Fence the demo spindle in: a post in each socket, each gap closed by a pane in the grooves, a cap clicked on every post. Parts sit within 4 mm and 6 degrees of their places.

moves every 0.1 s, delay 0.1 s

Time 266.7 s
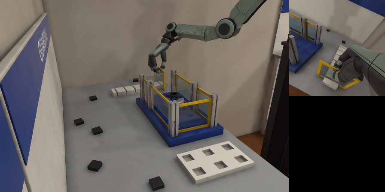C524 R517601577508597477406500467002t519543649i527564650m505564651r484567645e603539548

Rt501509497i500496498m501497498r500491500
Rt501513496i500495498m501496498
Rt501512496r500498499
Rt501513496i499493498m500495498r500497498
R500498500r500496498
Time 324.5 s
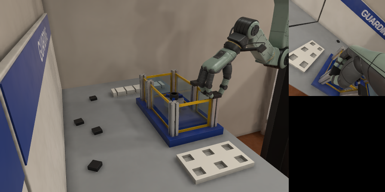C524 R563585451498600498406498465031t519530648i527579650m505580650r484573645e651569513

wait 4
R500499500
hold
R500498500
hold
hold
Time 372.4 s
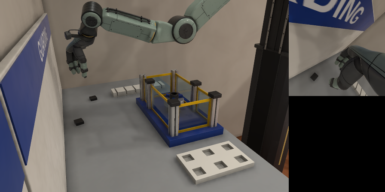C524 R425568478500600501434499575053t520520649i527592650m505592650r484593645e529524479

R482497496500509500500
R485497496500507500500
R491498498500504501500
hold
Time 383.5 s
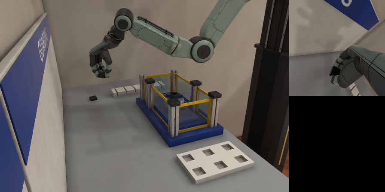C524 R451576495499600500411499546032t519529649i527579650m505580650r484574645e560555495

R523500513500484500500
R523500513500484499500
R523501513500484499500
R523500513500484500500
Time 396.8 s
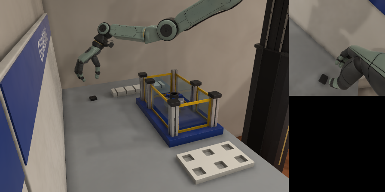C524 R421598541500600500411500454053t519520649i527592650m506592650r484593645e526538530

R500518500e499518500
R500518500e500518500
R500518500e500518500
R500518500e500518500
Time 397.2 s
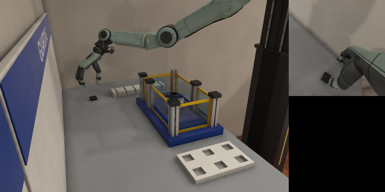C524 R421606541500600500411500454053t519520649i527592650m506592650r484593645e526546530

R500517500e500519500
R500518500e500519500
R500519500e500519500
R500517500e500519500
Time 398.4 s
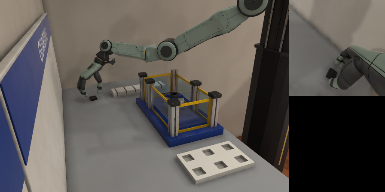C524 R421618541500600500411500454053t519520649i527592650m506592650r484593645e526560530

R501511500
R500511500
R500510500
R500507500
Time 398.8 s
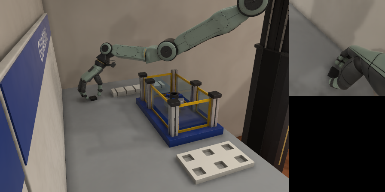C524 R422623541500600500411500454053t519520649i527592650m506592650r484593645e526560530

R500504500
R500503499
R500502500
hold
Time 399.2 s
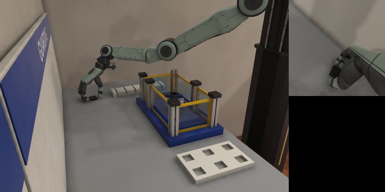C524 R422625541500600500411500454053t519520649i527592650m506592650r484593645e526559530

R500501500
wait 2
Rt500504500i500497500m500497500r500497500
Rt500505500i500495500m500495500r500495500
Rt500505500
Rt500505500i500496500m500496500r500495500
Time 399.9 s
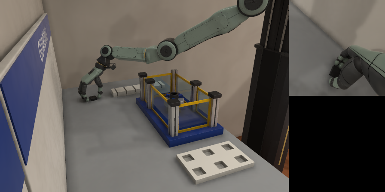C524 R422625541500600500411500454047t519523649i527589650m506588650r484589645e526559530

Rt500505500i500496500m500496500r500495500
Ri500496500m500496500r500495500
Rt500505500i500496500m500496500r500495500
Rt500506499i500496500m500496500r500495500
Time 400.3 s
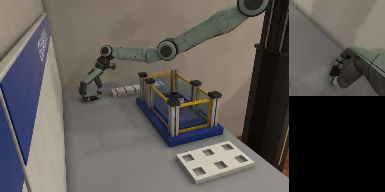C524 R422625541500600500411501454038t519526649i527584650m506584650r484583645e526559530

Ri500496500m500496500r500495500
Rt500501500i500496500m499500500r500495500
Rt500507498i500497499m500499499r500498500
Rt501515497i500494499m500497499
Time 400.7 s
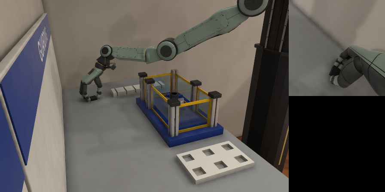C524 R421625541500600500411500454035t519528649i527581650m505582650r484577645e526559530

Rt502522494i500490497m500494498
R500500500t502520495
R500496500i500488497m500493498r500499500e499492501
R500490500e499486501
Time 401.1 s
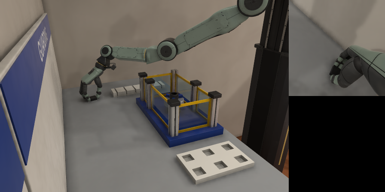C524 R422625541500600500411500454032t520531648i527582650m505582650r484577645e526558530

R499483500e499482501
R500479500e499480500
R500475500e500479500
R501472500e501479500
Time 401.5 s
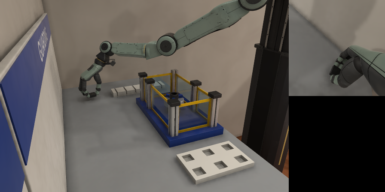C524 R421617541500600500411500454032t520531648i527582650m505582650r484576645e526550530

R501475500e500479500
R500477500e499477501
R500479500e499477501
R500479500e499478500
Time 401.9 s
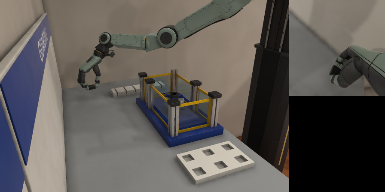C524 R421606541500600500411500454032t519531648i527581650m505582650r484576645e526540530

R500479499e500478500
R500477499e500478500
R500477500e500477501
R501477500e500478501
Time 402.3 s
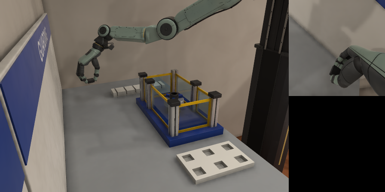C524 R421596541500600500411500454032t519531648i527581650m505582650r484576645e526530530

R500479500e500478501
R500479500e499478501
R500478500e499478500
R500478500e500478500
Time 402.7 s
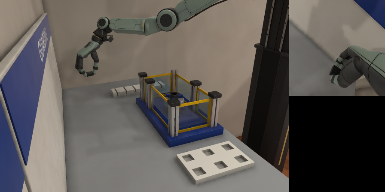C524 R421586541500600500411500454032t519531648i527581650m505582650r484576645e526521530

R501479500e500478500
R501480500e499477500
R500484500e499476501
R500490500e499483501
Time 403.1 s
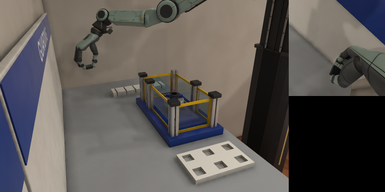C524 R422577541500600500411500454032t519531648i527581650m505582650r484576645e526510530

R500495500e499494500
R500499499e500501500
Re500501500
hold
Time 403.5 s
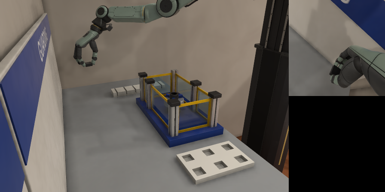C524 R421576541500600500411500454032t519531648i527581650m505582650r484576645e526509530

hold
R507499500
R514499499
R522501498
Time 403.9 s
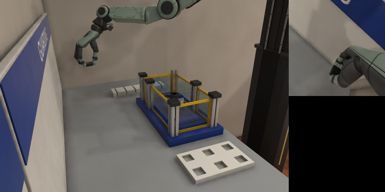C524 R424576541500600500411500454032t519531648i527581650m505582650r484576645e529514530

R528501497
R533501497
R536501497500501499500
R538502497
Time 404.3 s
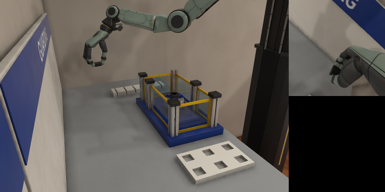C524 R436576540499600501411500454032t519531648i527581650m505582650r484576645e539526527

R542501497499501499500t501518496m501492498
R545500496499502499500
R545500497500502499500
R546501498500502499500
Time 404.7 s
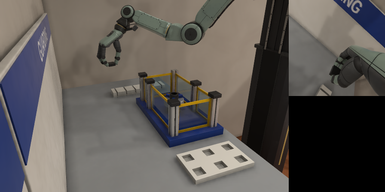C524 R457576539499600501410499457032t519531648i527581650m506581650r484576645e558542522

R546500497499502498500
R545500496499502498500
R545500496
R545501495500501499500
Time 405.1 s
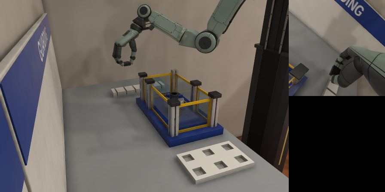C524 R475576537499600500409500459032t519531649i527581650m506581650r484576645e570549519

R545501496500502499500
R545501496500502498500
R545500496500502498500
R545499496500502499500
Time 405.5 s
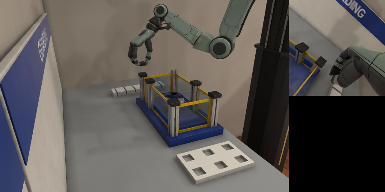C524 R497576535500600501407500463032t519531649i527581650m506581650r484576645e590556511

R545501496
R545502496500502499500
R545502497
R544503498500501499500
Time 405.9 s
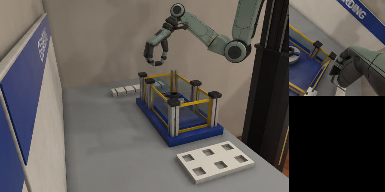C524 R517576534499600501406500465032t519531649i527581650m506581650r484576645e605558502

R540509498
R535514498
R525513498
R516509499
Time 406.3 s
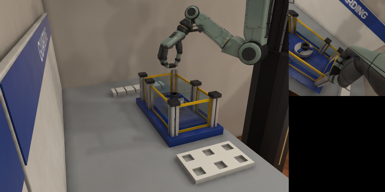C524 R532580533499600501406500466032t519531649i527581650m506581650r484576645e616557493

R508505500
R502501501500501499500
R500500500
R500500500500500499500
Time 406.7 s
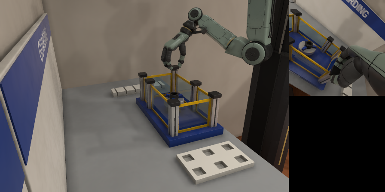C524 R534581533500600501406500466032t519531649i527581650m506581650r484576645e617557491

hold
hold
hold
R500502500
R500504500499500501500
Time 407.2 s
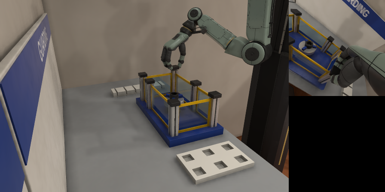C524 R535582533501600501406501466032t519531649i527581650m506581650r484576645e617557492

R500504500
R500503500499499501500
R500502500
hold
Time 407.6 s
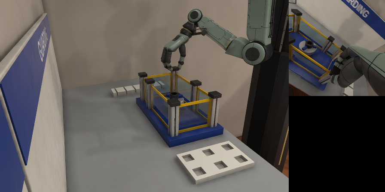C524 R534583533499600499406499465032t519531649i527581650m506581650r484576645e617557491

R500501501
hold
R500501500
R500502499
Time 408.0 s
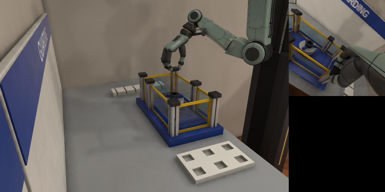C524 R534584533499600499406499465032t519531649i527581650m506581650r484576645e617557491

hold
R500501500
R499501500
R499502500
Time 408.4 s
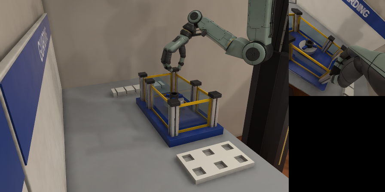C524 R534584533500600499406499465032t519531649i527581650m506581650r484576645e617557491

R500502500
R501502499
R501502499
R500503500
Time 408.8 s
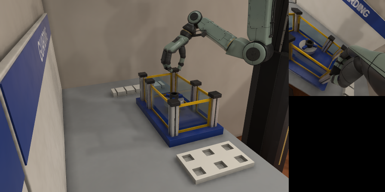C524 R534585533499600499406499465032t519531649i527581650m506581650r484576645e618557490

R500503500
R500503500
R500504500
R500505500
R500500500
hold
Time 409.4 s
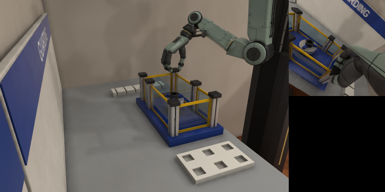C524 R535585533499600499406499465032t519530649i527581650m506581650r484576645e617557490

hold
hold
Rt502519496i499489497m500492497
hold
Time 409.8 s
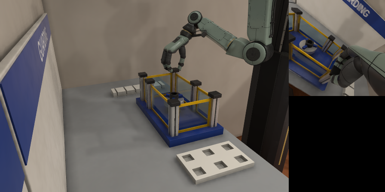C524 R535585533499600499406499465032t519530649i527581650m506581650r484576645e617557490

hold
R499500500
R500499500
R500498500
hold
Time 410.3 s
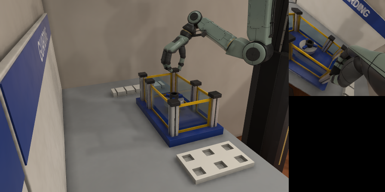C524 R535585533500600499406499465032t520530649i527581650m506581650r484576645e617557491

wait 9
R500500500
R500501500
R500502500
hold
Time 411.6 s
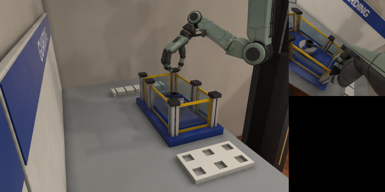C524 R534585533500600499406499465032t520530649i527581650m506581649r484576645e617557491

R500501499
hold
R499501500
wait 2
Rt501515497i500492498m500495498
Rt500505499i500497499m500498499
Rt500499500i500501500m500501500
Rr500501500
Rt500499500i500501500m500501500r500502500
R500501500i500501500m500501500
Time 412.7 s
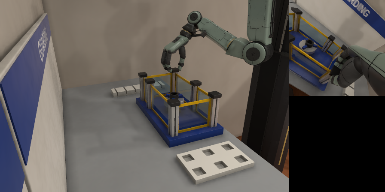C524 R534585533500600499406499465035t519528649i527582650m505582650r484577645e617557491

Rt500498500i500503500m500503500r500504500
Rt500493499i500507500m500506500r500509500
Rt500490499i500509500m500509500r500512500
Rt500494500r500512500
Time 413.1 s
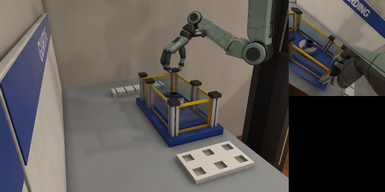C524 R534585533500600499406499465047t519522648i527589650m505588650r484586646e617557491

Rr500507500
hold
hold
hold
R500495500t500498500i500503500m500503500r500503500
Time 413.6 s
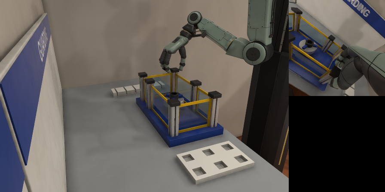C524 R534585533500600499406499465054t519520649i527592650m505592650r484593646e617557491

R501488499t500494500i501506500m500506500r500507500
R501479499t500491500i500509500m500509500r500510500
R499473500t500489500i500511500m500511500r500511500
R493473506t500490500i500510500m500510500r500509500
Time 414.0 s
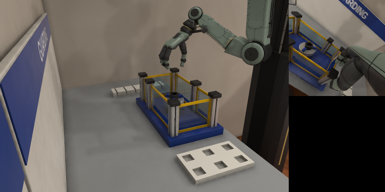C524 R534578532499600499406499465067t519513649i527599650m505599650r484601646e616557492

R486475512r500506500
R479480517
R476485520
R476486521
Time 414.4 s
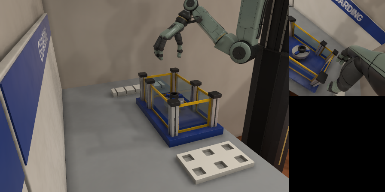C524 R526568539500600499406499465084t519505649i527608650m505607650r484608646e604558505

R476485522
R475484521
R475484520
R477486518
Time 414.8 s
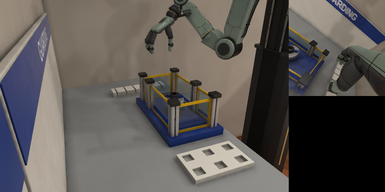C524 R517562548500600499406499465084t519505649i527608650m505607650r484608646e594556514

R479487516
R484490512
R490493508
R495497504
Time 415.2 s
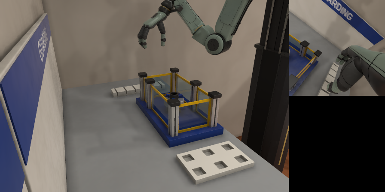C524 R508557554500600499406500465084t519505649i527608650m505607650r484608646e584552524

hold
hold
hold
hold
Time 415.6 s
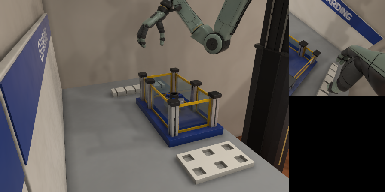C524 R507556555500600499406499465084t519505649i527608650m505607650r484608646e583552524

hold
hold
hold
hold
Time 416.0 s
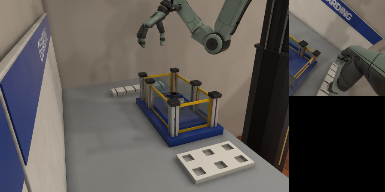C524 R507556555500600499406499465084t519505649i527608650m505607650r484608646e583552524

hold
hold
hold
hold
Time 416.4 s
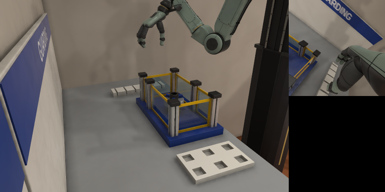C524 R507556555500600499406499465084t519505649i527608650m505607650r484608646e583552524

done
